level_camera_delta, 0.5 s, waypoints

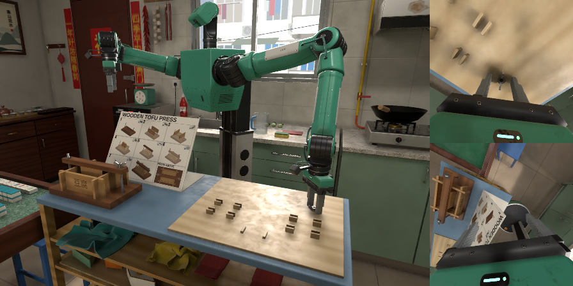R -466 104 1288, 0 100 0, -21 -1 98, 110. L 335 454 840, 0 100 0, -17 0 99, 44. Base. Camera 476, 0 27 96, 100 0 0

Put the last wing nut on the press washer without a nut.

R500500500 L500500500500501500456 B500500500
